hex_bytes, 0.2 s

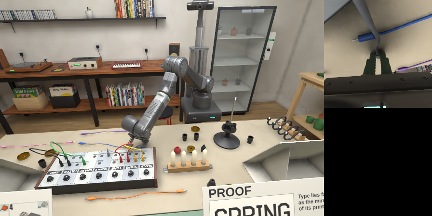R -112 649 769, 19 85 48, -93 0 36, 10. Base. Camera 668, -1 49 87, 100 2 0

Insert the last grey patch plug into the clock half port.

7B97F66FA7E08E77B0FFF800800800
